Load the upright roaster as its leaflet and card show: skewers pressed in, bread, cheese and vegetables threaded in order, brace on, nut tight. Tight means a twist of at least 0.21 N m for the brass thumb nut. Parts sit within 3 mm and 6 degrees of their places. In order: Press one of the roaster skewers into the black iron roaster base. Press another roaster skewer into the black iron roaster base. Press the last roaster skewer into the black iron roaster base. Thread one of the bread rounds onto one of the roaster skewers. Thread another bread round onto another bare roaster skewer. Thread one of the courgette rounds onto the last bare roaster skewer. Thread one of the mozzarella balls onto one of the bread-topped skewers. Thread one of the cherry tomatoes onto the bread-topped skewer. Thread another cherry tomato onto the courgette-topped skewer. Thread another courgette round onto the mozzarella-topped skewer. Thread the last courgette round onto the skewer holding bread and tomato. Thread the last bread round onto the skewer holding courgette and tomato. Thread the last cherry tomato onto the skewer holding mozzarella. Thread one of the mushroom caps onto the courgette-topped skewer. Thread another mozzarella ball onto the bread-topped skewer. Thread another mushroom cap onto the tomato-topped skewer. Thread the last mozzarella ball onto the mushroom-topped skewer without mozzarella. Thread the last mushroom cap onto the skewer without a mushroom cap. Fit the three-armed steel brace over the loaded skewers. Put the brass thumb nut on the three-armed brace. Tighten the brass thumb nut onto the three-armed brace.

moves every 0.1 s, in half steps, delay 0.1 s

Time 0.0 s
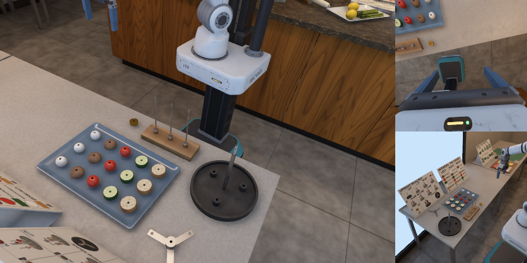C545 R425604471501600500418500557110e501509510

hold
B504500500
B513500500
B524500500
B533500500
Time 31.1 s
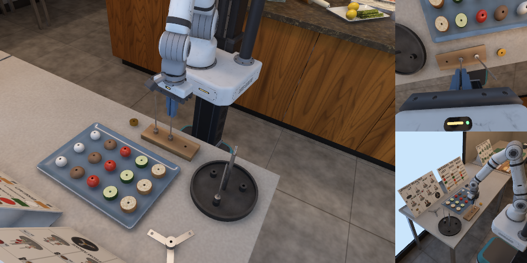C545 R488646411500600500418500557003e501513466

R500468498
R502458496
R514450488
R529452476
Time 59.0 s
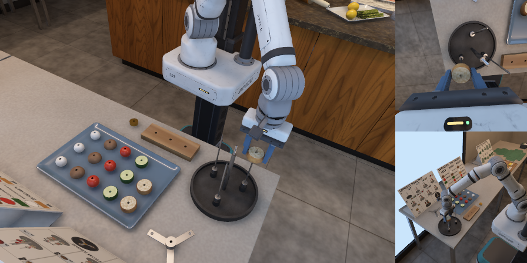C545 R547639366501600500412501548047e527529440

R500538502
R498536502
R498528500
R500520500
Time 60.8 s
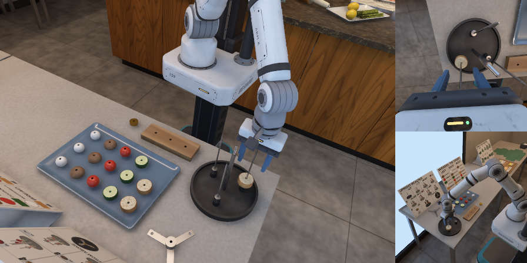C545 R547646366501600500412501548058e527532437

R502424498
R497418496
R474422495
R448436495
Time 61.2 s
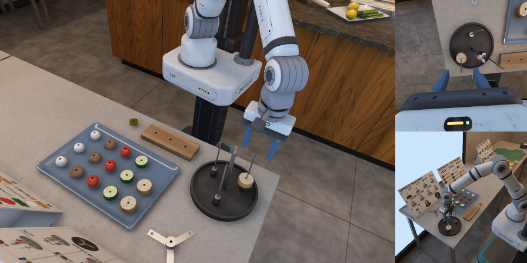C545 R545628365501600500412501548058e525526444

R419462500
R401486500
R395502499
R396506495
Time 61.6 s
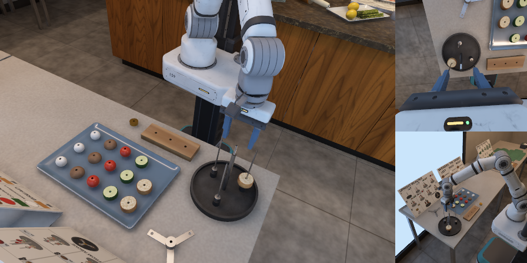C545 R527624365501600500412501548058e516523447

R396504495
R394502495
R394504495
R396514495
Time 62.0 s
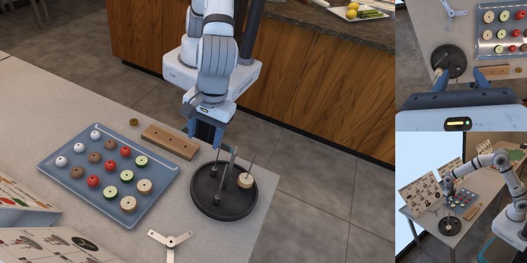C545 R508624363501600500412501548058e510523446

R404530496
R410544497
R420562496
R428576497
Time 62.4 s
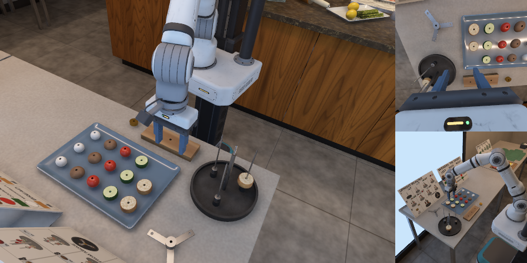C545 R488631362501600500412501548058e501526443

R436584500
R441586501
R454590500
R468596500
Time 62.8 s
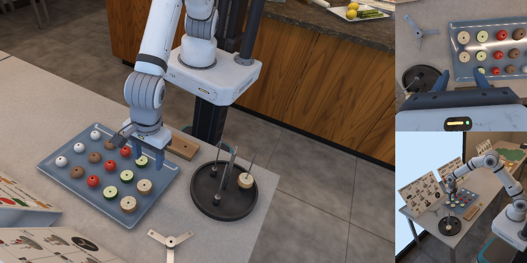C545 R475649362501600500412501548058e494534435

R486596498
R499590496
R502576496
R502562500
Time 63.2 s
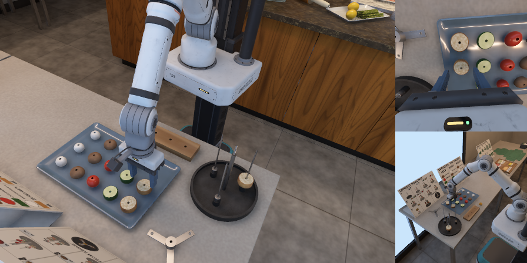C545 R472670361501600500412501548058e489546425

R499544504
R499530504
R500514502
hold
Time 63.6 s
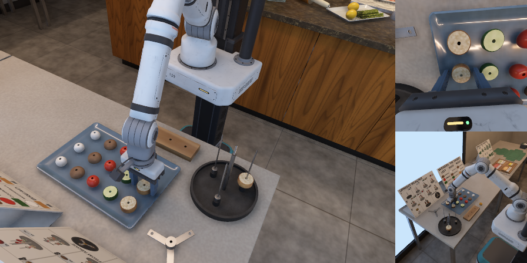C545 R472677362501600500412501548058e489550422

hold
R500498498500500500496
R499500496
hold
R498500500500500500496
